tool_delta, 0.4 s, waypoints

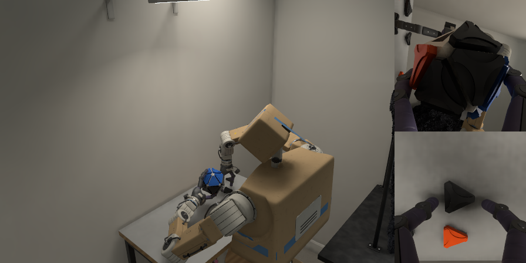R 114 984 1564, -1 100 -2, -72 -2 -70, 61, tips 0 -39 146, 0 38 146. L 24 856 1409, 55 -17 81, -35 -94 4, 115, tips 0 65 148, 0 -67 148. Base. Camera 1020, -2 38 93, 100 5 0

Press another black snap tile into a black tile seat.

R499499514500500500485t500508500i500492500 L500500500500500500485t500470502i500547503 B500500500
